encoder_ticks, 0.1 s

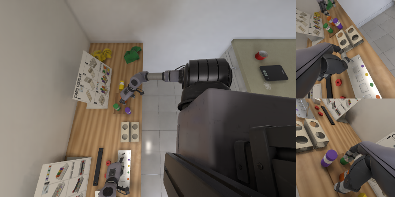R joints -15 33 84 -110 47 116, 359 -318 1013, 0 0 -100, 76 65 0, 72, tips 15 3 124, 24 90 126, 5 90 125, -11 40 66, -27 38 59. L joints -11 9 102 -147 83 105, 313 152 1036, -5 20 -98, -25 94 21, 0, tips 33 -78 95, 26 -110 121, 5 -40 64, -11 -37 59, -27 -36 54. Torso joints 768. Base. Camera 167 -53 1854, 5 -34 -94, -99 -14 0
1877,2428,3000,791,2587,3373,72,15,3,124,24,90,126,5,90,125,-11,40,66,-27,38,59,1921,2151,3204,374,2996,3248,0,33,-78,95,26,-110,121,5,-40,64,-11,-37,59,-27,-36,54,768,0,0,2048

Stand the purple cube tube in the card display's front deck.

1877,2429,3001,790,2587,3374,72,15,4,125,24,91,126,5,90,125,-11,40,66,-27,38,60,1921,2151,3203,375,2996,3248,0,33,-78,95,26,-110,121,5,-41,64,-11,-37,59,-27,-36,54,768,6,43,2048
